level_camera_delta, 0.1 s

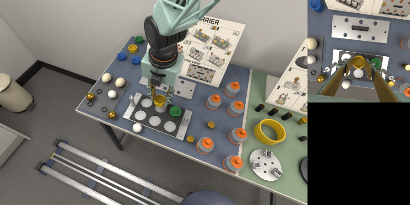R 27 601 384, -1 100 2, 92 1 -39, 51. Base. Camera 680, 0 86 52, 100 0 0

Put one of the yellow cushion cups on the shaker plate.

R504520491499500499495
